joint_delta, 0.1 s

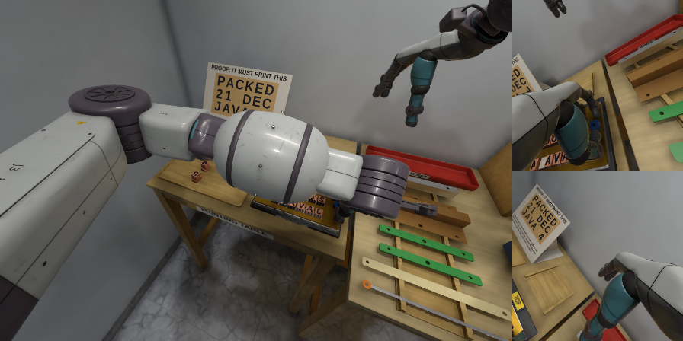R joints 87 64 -27 119 -115 95 -142, 685 -369 254, 0 0 -100, 100 0 0, 119, tips 21 -14 152, 30 130 154, 6 130 154. L joints 118 6 -97 118 45 -92 99, 539 -242 29, 0 0 -100, -97 24 0, 12, tips 18 -35 133, 33 -80 135, 9 -55 94. Torso joints 339. Base. Head -3 46. Camera 243 -4 489, 70 -3 -72, -5 -100 0

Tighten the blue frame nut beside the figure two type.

Rt500500500i500500500m500500500 L500500500500500500500503t506501500i494497500m500500499 B500500500
